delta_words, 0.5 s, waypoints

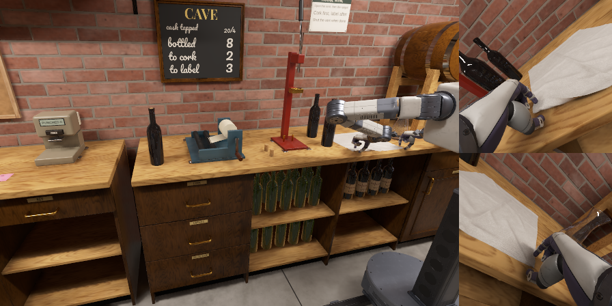R 1101 559 1460, -6 96 28, -19 -29 94, 19, tips 15 23 123, 15 70 125, 7 44 74, -10 40 66, -22 39 59. L 788 559 1400, -9 95 31, 24 33 -91, 16, tips 15 -25 123, 15 -70 125, 6 -43 73, -10 -40 66, -22 -40 59. Base. Camera 1480, 0 39 92, 100 -1 0

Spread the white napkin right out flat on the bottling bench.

R left 3 up 37 away 8 tipnear 5 ccw 1 tipright 1 open 1t499500501i500500500m500500499r500500500l500501499 L left 1 up 34 away 4 tipnear 5 tipright 2 open 5t500503501i500500500m500500500r500500500l500501501
